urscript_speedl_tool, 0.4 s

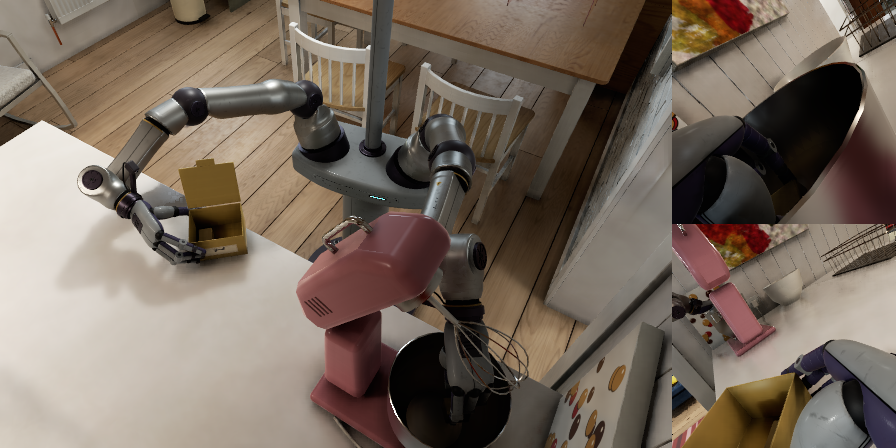R -319 855 671, 89 43 16, 18 0 -98, 106, tips 17 -14 135, 28 116 137, 6 105 138, -17 105 134. L 194 801 262, 4 95 -30, -5 30 95, 7, tips 16 -29 137, 24 -72 138, 6 -32 78, -11 -28 70. Camera 902, 0 78 63, 100 0 0

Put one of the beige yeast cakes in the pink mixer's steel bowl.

speedl(in_tool([0.000, 0.000, 0.000, 0.00, 0.00, 0.00]), a=5) # right
rq_move(32) # right
set_thumb([0.000, 0.000, 0.000]) # right
set_index([0.000, 0.000, 0.000]) # right
set_middle([0.000, 0.000, 0.000]) # right
set_ring([0.000, 0.000, 0.000]) # right
speedl(in_tool([-0.001, 0.001, 0.003, -0.01, -0.01, 0.03]), a=5) # left
rq_move(255) # left
set_thumb([0.000, 0.000, 0.000]) # left
set_index([0.000, 0.000, 0.000]) # left
set_middle([0.000, 0.000, 0.000]) # left
set_ring([0.000, 0.000, 0.000]) # left
